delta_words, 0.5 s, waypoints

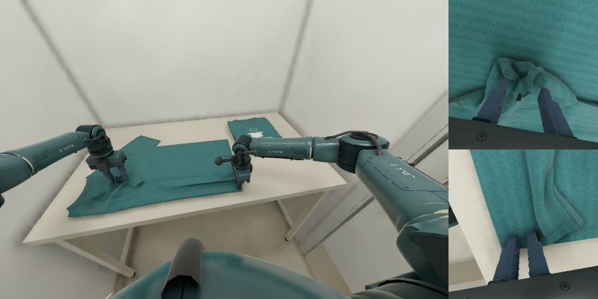R 61 532 391, -1 100 0, -19 0 98, 12. L -443 497 397, 1 100 -8, 98 0 18, 43. Base. Head -11 41. Camera 549, 0 65 76, 100 0 0

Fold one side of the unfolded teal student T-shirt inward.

R right 10 down 2 near 2 tipaway 0 L down 3 away 3 tipaway 2 open 7 B500500500
